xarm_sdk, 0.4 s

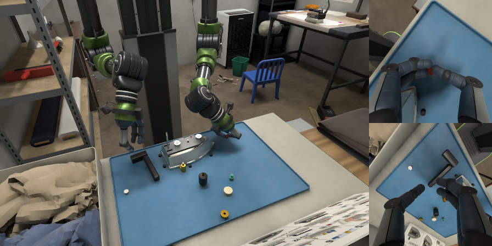R 416 -198 958, 0 -1 -100, -82 58 0, 22, tips 0 -20 146, 12 19 147, -12 19 147. L 373 171 836, -26 40 -88, 86 51 -2, 1, tips 0 10 129, 12 -5 129, -12 -10 131. Base. Camera 975 -220 1419, -76 26 -59, 36 93 -4
right.set_servo_cartesian([415.9, -198.2, 957.8, -179.9, -0.6, -125.1])
right.set_gripper_position(149)
right.move_thumb(0.0, -20.1, 145.7)
right.move_index(11.5, 19.0, 146.7)
right.move_middle(-11.5, 19.1, 146.8)
left.set_servo_cartesian([372.8, 171.3, 835.7, -178.5, -28.3, 120.3])
left.set_gripper_position(6)
left.move_thumb(0.0, 10.1, 129.0)
left.move_index(11.5, -5.4, 128.7)
left.move_middle(-11.5, -10.3, 131.1)
base.move(0.0, 0.0, 0.0)

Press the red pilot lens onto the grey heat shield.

right.move_thumb(0.0, -20.1, 145.8)
right.move_index(11.5, 19.2, 146.7)
right.move_middle(-11.5, 18.5, 146.6)
left.set_servo_cartesian([394.6, 195.7, 840.7, -170.1, -44.0, 105.1])
left.set_gripper_position(0)
left.move_thumb(0.0, 8.3, 128.3)
left.move_index(11.5, -5.2, 128.5)
left.move_middle(-11.5, -4.5, 127.3)
